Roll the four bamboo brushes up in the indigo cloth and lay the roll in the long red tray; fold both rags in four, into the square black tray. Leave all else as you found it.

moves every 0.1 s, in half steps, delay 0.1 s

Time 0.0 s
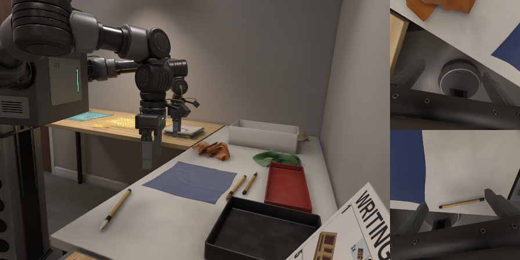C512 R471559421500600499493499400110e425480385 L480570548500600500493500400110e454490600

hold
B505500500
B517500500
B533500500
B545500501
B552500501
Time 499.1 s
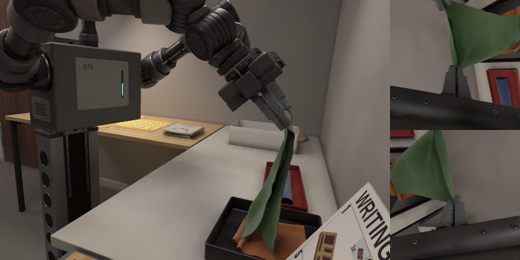C512 R541520373568572487568432473002e431467379 L549516402553571454460569561002e508459495

R475478511501502505500e488472504 L478480510503500507500
R476484509501502505500 L476486509503500507500
R479490508501500505500 L478490510
R480498509501498505500 L478496510502500504500
R481502508502500504500 L480500509502500504500
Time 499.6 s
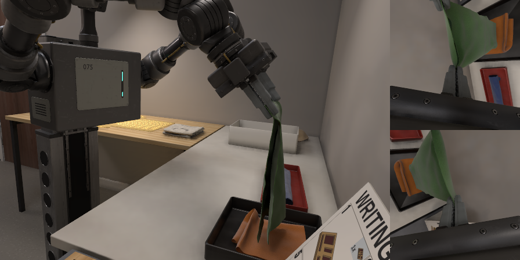C512 R535516375564576488571435471002e428462379 L543513404550574455457566562002e506455496

R481504508502500504500 L480504509502498504500
R481504508502500504500 L480506509502498504500
R484504507 L483506509501500503500
R488504504501500503500 L489504507501500503500
R493502503 L495502504
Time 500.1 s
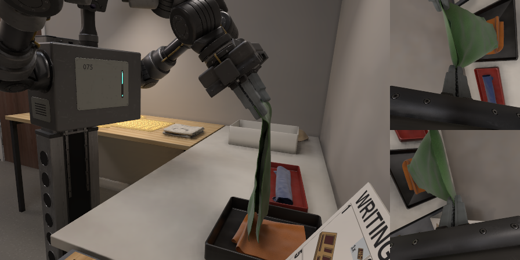C512 R531517377562577489572437470002e425462378 L539514406548576456455564563002e507455498

hold
hold
hold
hold
hold
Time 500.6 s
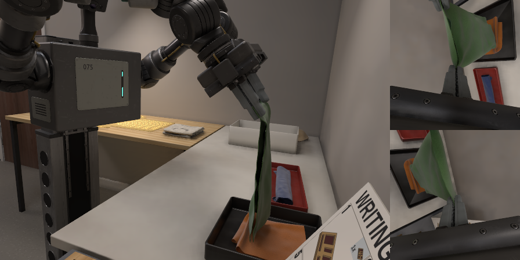C512 R530517377562578489573438470002e425462378 L539514406547577457455563563002e506455497

hold
R500500500
hold
hold
hold
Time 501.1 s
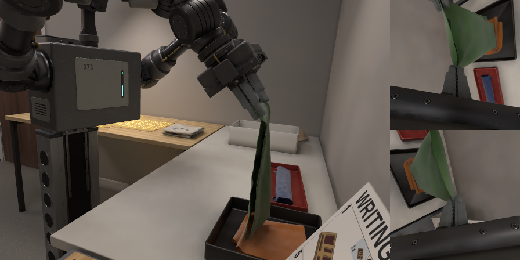C512 R530517377562578489573438470002e426462378 L539514406547577457455563563002e506455497

hold
hold
hold
hold
hold
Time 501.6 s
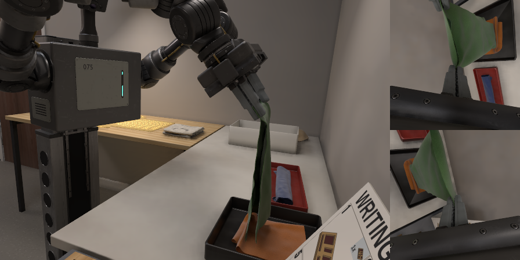C512 R530517377562578489573438470002e426462378 L539514406547577457455563563002e506455497

hold
hold
hold
R500500500 L500502500
R503506499 L503508499
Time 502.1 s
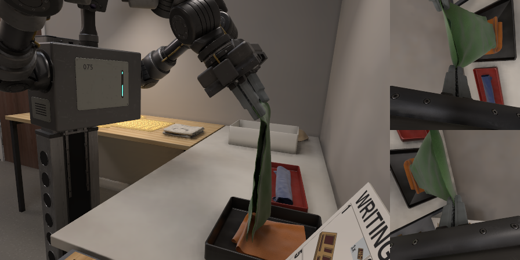C512 R530517377562578489573438470002e426462378 L539514406547577457455563563002e507455497

R504514498499500497500 L503516499499500497500
R507522497 L505520499
R508524495499500497500 L508522498499500497500
R509524496498500496500 L509524496499500497500
R509522496498500496500 L511526497498500496500
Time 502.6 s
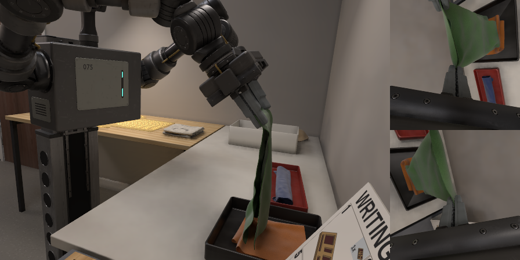C512 R532523376564576488571436471002e426465376 L540519406549575456456565562002e508458497

R510520495498500496500 L512522496498500496500e505510499
R511520493498500496500 L515520495498500496500e504508498
R516520493498500496500 L518520494499500495500
R519518492499500495500 L520518494
R521520492 L523518493498500496500
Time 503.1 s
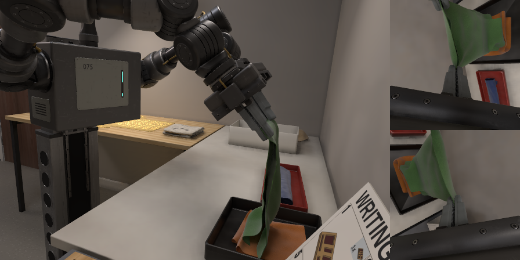C512 R536528375567574487569433472002e429470375 L544525404552573455459567561002e510461495

R522520490499500495500 L524518491498500496500
R522520490 L523520493499500495500
R522520490497502493500 L521520492499500495500
R523518488 L524520491497500493500
R524522487497500493500 L524522491497500493500
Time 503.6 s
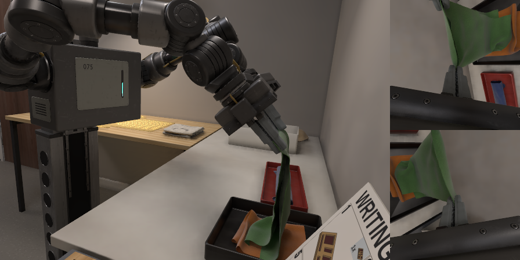C512 R542533372569571486566430473002e432475376 L551530401554570453462570560002e511466494

R526522488497500493500 L526522492499500495500
R525524489497500493500 L527522490499500495500
R523522488497500493500e515516509 L525524489497498493500
R523522488497500493500e515518509 L525524489497498493500
R521522492497500493500 L524522491497500493500
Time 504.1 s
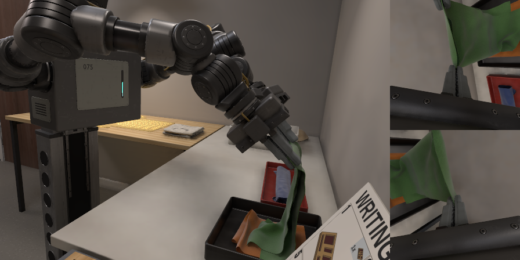C512 R549539369573566485562426475002e436481378 L557537398558566452465573558002e512473491

R521524492 L523522493497500493500
R521526492498500496500 L520524494499500495500
R521526489497500493500 L520526494499500495500
R518526490497500493500 L520526494497500493500
R518526490497502493500 L519528492497500493500
